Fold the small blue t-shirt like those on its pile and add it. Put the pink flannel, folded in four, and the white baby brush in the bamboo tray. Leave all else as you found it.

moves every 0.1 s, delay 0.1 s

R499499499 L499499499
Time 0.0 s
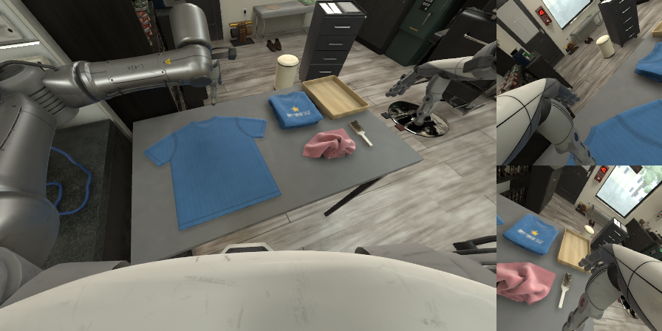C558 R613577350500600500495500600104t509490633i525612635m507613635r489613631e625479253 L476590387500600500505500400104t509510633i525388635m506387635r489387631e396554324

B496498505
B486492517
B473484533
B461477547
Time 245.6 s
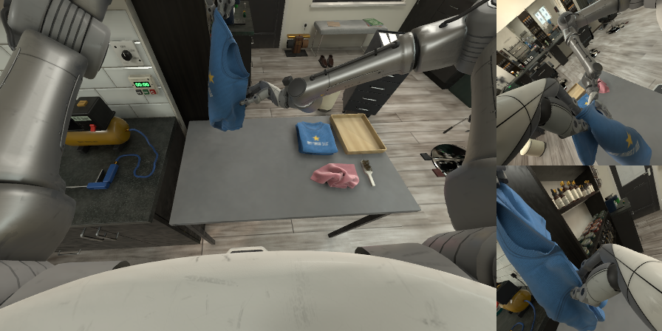C558 R499600386409541489488500599001t517541635i525560636m507556636r488557632e606527329 L484542395500600500402500521000t517456635i524444636m508445636r489448632e428531333

Rt501504499i500493499 Lt503474489
Rt501506498i499494498m499496498 Lt503474489
Rt502516495i498492497m499493497 Lt503474489
Rt503525492i497489496m499491496 Lt503474489
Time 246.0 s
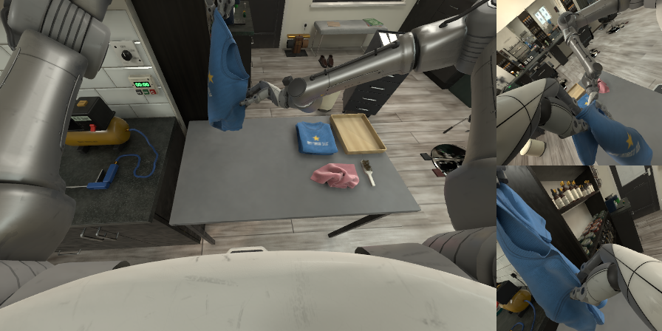C558 R499600386409541489488500599000t517539636i525555636m507555637r488552632e606527329 L484542395500600500402500521000t517456635i524444636m508445636r489448632e428531333

Rt504530488i496486494m499489494 Lt503474489
Rt504529489 Lt503474489
Rt504529489i497485494 Lt503474489
R500499498t503528489 L499499497500499500500t503474489
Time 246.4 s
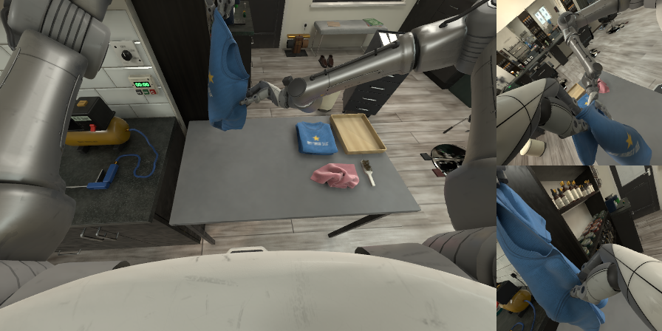C558 R499600386409541489488500599000t517542635i523556636m506555637r488552632e606527329 L484542395500600500402500521000t517456635i524444636m508445636r489448632e428531333

R502497499500500499500t503527488 L498499497500497500500t503474489
R506495499500500497500t503528488 L497499498500494500500t503474489
R509492500501501496500t503528488 L496500498500490499500t503474489
R511491500501501495500t503528489 L496500497500488499500t503474489e485505497
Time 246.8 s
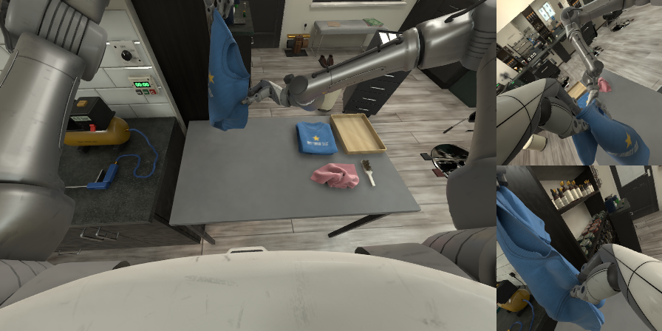C558 R501600386410542489488500599000t517542635i524555636m506555637r488552632e606525329 L484542395500600500401500517000t517456635i524444636m508445636r489448632e426532333

R512489500501500494500t503528489 L495500497500486500500t503474489
R514489500500500494500t503528489 L494500498500485500500t503474489
R515489501500501494500t503528489 L494500498501485500500t503474489
R515489501501501493500t503528489 L495500498501485499500t503474489
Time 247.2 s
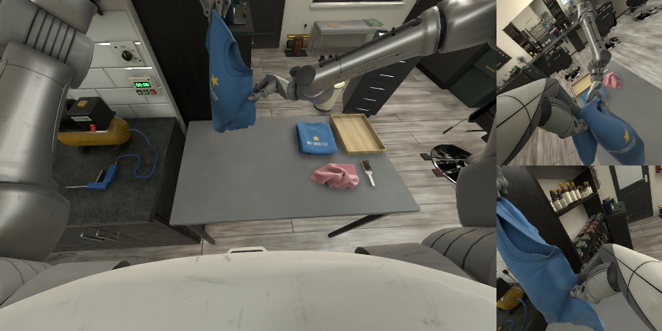C558 R507596387414550491490500599000t517542636i524556636m506555637r488552632e606517326 L482543394500600500400500494000t517457635i524444636m508445636r489448632e418535332

R515489501501501493500t503528489e492476494 L495500498500485499500t503474489
R514489501501501494500t503528489e491477494 L495500498500485500500t503474489
R512489501501501494500t503528489e494482494 L495500498500486500500t503474489
R510491500500500495500t503528489e495486495 L496500498500488500500t503474489
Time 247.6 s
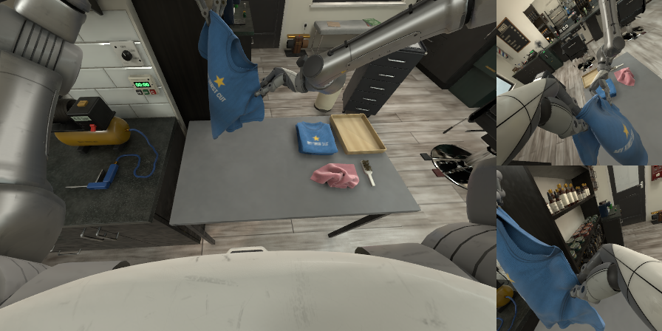C558 R514592388418557493491500600000t517542636i524556636m506555637r488552632e604506323 L480543394500600500404500473000t517456635i524444636m508445636r489448632e412537330

R508493500500500496500t503528489e496491497 L497500498500491500500t503474489
R505495500500500497500t503528489e497495499 L498499498500494500500t503474489
R503498499t503528489e498499501 Lt503474489
Rt503528489 Lt503474489
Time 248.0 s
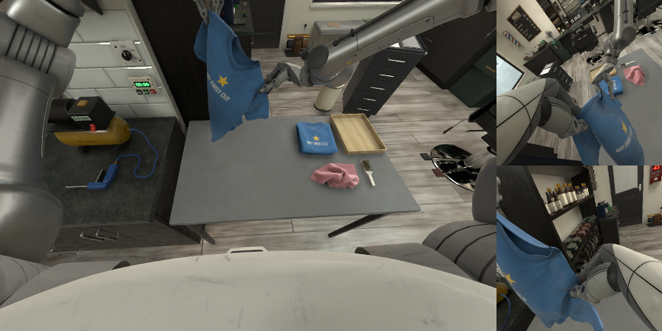C558 R517590389421561493492500600000t517542636i524556636m506555637r488552632e603501320 L479543394500600500408500461000t517456635i524444636m508445636r489448632e408538329

Rt503528489 Lt503474489
Rt503528489 Lt503474489
Rt503528488 Lt503474489
Rt503528488 L500499498t503474489
